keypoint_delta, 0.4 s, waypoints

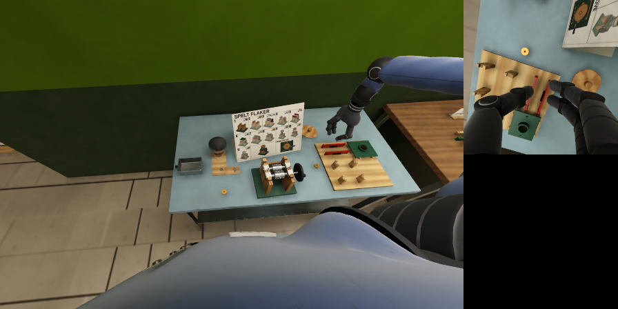R 559 725 596, 1 100 -4, -33 4 94, 25, tips 0 -25 177, 15 23 178, -15 23 178. Base. Camera 905, 0 84 54, 100 1 0

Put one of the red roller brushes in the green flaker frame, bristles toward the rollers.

R576532544489501502512501498t500500500i500500500m500500500 B500500500
